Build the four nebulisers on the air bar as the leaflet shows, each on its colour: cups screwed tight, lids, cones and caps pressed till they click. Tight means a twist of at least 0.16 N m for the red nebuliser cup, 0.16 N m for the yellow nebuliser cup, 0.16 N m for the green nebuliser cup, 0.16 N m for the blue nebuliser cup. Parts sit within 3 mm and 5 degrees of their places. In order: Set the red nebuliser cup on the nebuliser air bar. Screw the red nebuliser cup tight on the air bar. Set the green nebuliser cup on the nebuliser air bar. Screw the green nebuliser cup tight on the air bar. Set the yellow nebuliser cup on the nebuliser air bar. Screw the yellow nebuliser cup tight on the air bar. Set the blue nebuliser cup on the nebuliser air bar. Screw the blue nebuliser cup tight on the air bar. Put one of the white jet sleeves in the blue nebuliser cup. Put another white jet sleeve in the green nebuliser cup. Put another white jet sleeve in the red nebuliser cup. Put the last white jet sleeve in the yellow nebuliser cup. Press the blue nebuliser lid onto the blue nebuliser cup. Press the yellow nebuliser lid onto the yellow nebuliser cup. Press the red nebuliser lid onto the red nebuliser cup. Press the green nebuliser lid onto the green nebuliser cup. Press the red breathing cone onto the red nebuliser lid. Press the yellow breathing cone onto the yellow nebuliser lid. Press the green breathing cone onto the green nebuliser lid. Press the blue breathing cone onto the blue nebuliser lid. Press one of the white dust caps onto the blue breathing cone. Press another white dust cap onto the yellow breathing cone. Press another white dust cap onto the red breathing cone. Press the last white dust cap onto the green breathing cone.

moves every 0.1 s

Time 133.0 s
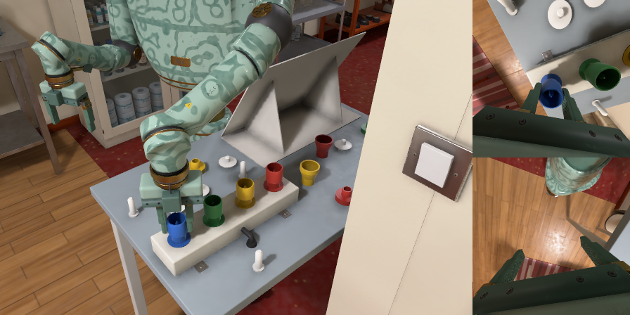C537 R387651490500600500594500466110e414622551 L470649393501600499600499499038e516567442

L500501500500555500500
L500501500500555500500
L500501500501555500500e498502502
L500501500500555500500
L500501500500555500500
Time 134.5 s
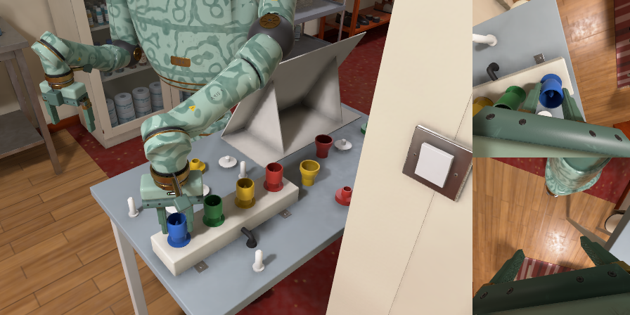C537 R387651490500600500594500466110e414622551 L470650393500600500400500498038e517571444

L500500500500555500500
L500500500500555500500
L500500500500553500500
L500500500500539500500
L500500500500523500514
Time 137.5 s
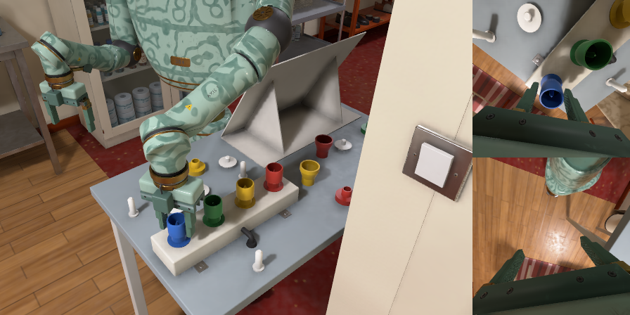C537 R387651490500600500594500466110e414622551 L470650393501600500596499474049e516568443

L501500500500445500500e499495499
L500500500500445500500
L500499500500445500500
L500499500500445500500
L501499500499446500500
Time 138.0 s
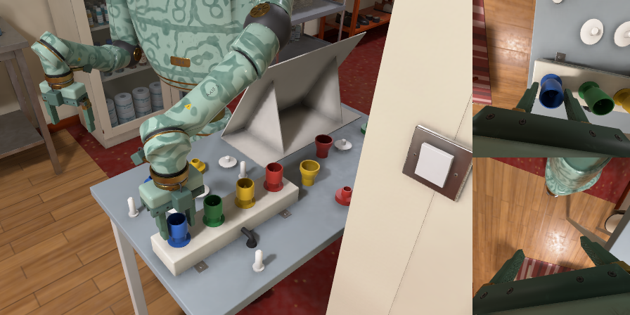C537 R387651490500600500594500466110e414622551 L470650393501600500572499569049e515566442

L500500501499445500500e499494499
L500500501500448500500
L500499500500460500500
L500499500500474500500
L500499501500487500500
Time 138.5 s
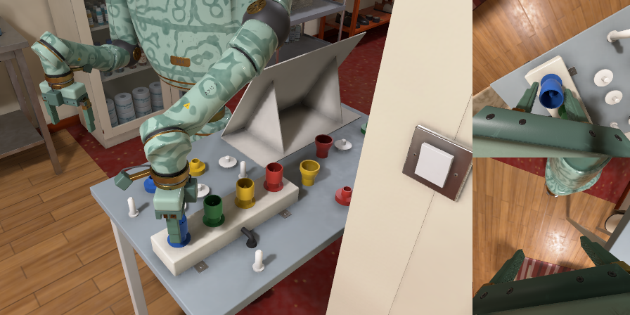C537 R387651490500600500594500466110e414622551 L470650393501600500499500600049e514564442

L500500501
hold
L500500500500500500479
hold
hold
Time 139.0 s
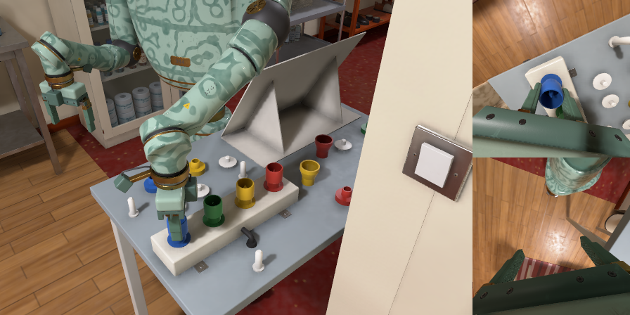C537 R387651490500600500594500466110e414622551 L470650393501600500495500600039e514564442

hold
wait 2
L500500500500515500500
L500500500500531500500
L500500500500543501500
L500500500500550501500e502501500
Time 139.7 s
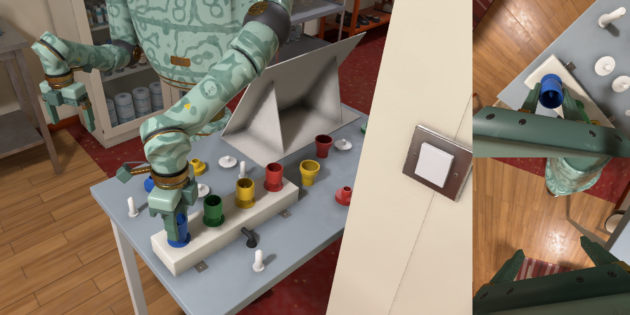C537 R387651490500600500594500466110e414622551 L470650393501600500535500594039e515565442

L500500500500554500500
L500500500500555500500
L500500500500555500500
L500500500500555500500
L500500500500555500500e501502500
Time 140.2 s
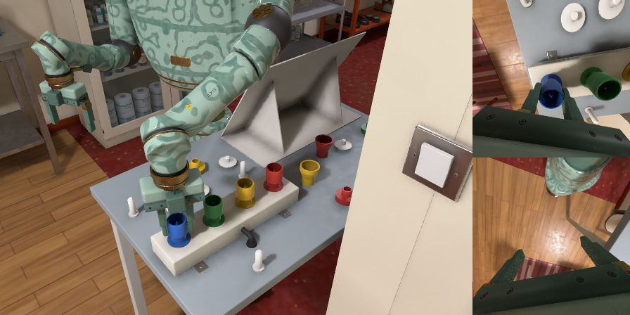C537 R387651490500600500594500466110e413622551 L470650393501600500598499519039e516567443

L500500501500555500500
L500500501500554500500
L500500500501555500500
L500500500500555500500
L500500500500555500500e499500500
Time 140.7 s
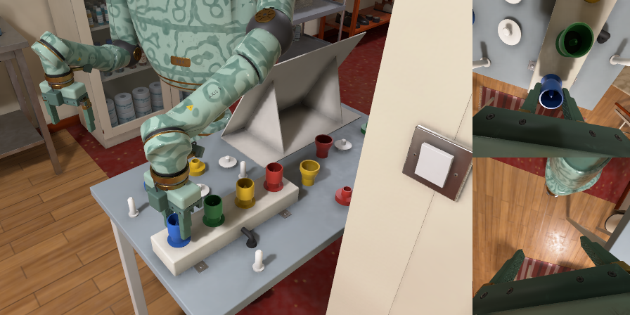C537 R387651490500600500594500466110e414622551 L470650393500600499567499425039e517569443

L500500500500555500500
L501500500500554500500
L501500500500555499500
L501500500500555499500
L501500500500554500500
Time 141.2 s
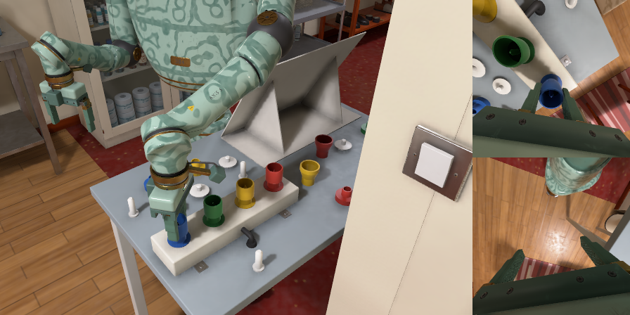C537 R387651490500600500594500466110e414622551 L470650393500600500469500405039e517570443

L501500500500554500500e499500500
L501500500500556499500
L500500500500555499500
L500500500500555499500
L501500500500554500500
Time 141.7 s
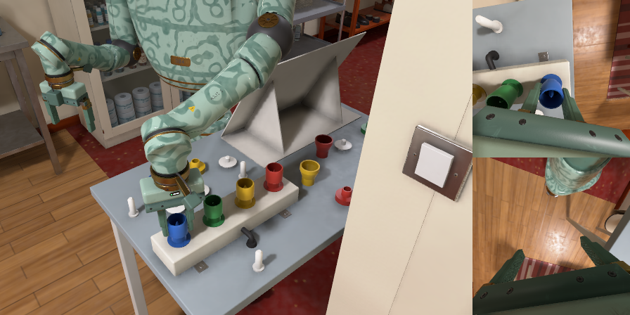C537 R387651490500600500594500466110e413622552 L470650393500600500403500477039e517572444

L501500500500555500500
L500500500500555499500e499499501
L500500500500555500500
L500500500500552500500
L500500500499539500500
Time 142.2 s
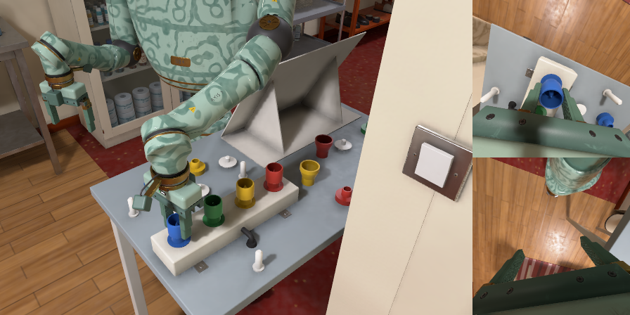C537 R387651490500600500594500466110e414622551 L470650393500600500430500571039e517572444

L500500500499523500514
L500500500500511500510
hold
L500499500
L500499500499497500500
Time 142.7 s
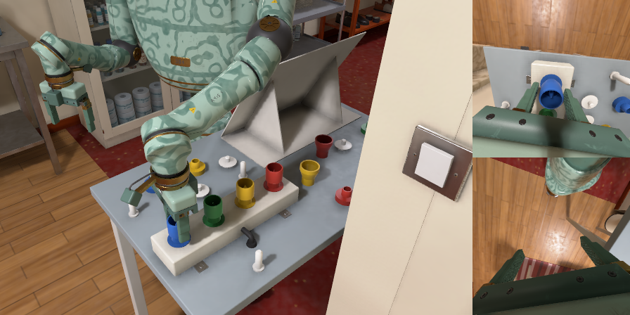C537 R387651490500600500594500466110e414622551 L470650393500600500447500585049e517573444

L500499500499485500500
L500500500500471500500
L500500500500459500500e498496499
L500499501500450500500
L501499501500446500500
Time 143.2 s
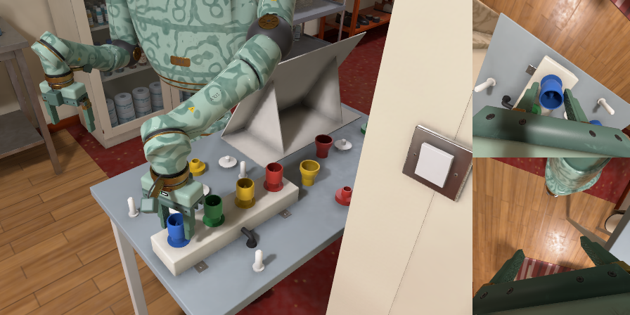C537 R387651490500600500594500466110e414622551 L470650393501600500409501541049e517572444

L500499500500445500500
L500499500500446500500
L500499500500445500500e499496498
L500500500500446500500
L500499500500446500500
